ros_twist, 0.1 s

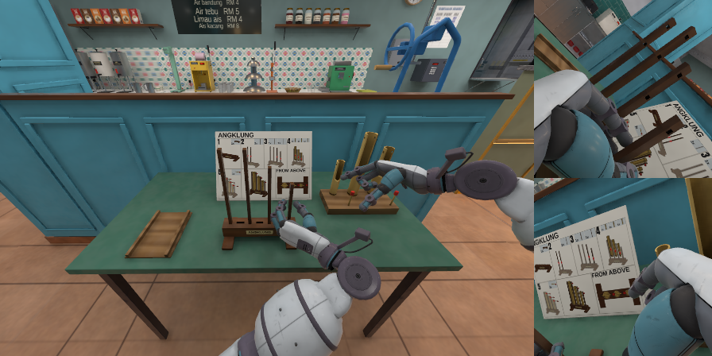R 692 -260 198, -1 81 -58, 100 0 0, 86, tips 21 -14 152, 22 130 152, 8 54 93. L 687 -73 137, 100 6 -3, 6 -100 -3, 20, tips 21 -38 153, 30 -78 154, 5 -78 155. Base. Head 0 33. Camera 265 0 517, 84 0 -55, 0 -100 0

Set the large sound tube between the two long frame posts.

right_twist: {linear: {x: 0.000, y: 0.000, z: 0.005}, angular: {x: 0.00, y: 0.00, z: 0.00}}
right_gripper: {position: 0.084}
right_thumb: {thumb_x: 0.002, thumb_y: 0.019, thumb_z: 0.007}
right_index: {index_x: 0.000, index_y: -0.055, index_z: 0.010}
right_middle: {middle_x: 0.000, middle_y: 0.000, middle_z: 0.000}
left_twist: {linear: {x: -0.010, y: 0.000, z: 0.000}, angular: {x: 0.00, y: 0.00, z: 0.00}}
left_gripper: {position: 0.020}
left_thumb: {thumb_x: 0.000, thumb_y: 0.000, thumb_z: 0.000}
left_index: {index_x: 0.000, index_y: 0.000, index_z: 0.000}
left_middle: {middle_x: 0.000, middle_y: 0.000, middle_z: 0.000}
cmd_vel: {linear: {x: 0.000, y: 0.000}, angular: {z: 0.00}}
head: {pan: 0.00, tilt: 0.00}
